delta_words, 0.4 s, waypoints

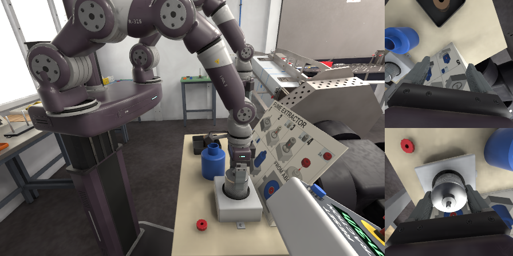R 123 385 465, -1 100 0, 3 0 100, 72. L 205 255 777, -1 100 0, 74 1 68, 82. Base. Camera 1348, -2 41 91, 100 4 0

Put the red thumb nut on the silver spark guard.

R down 1 ccw 1 open 22 L right 0 tipaway 0 B500500500
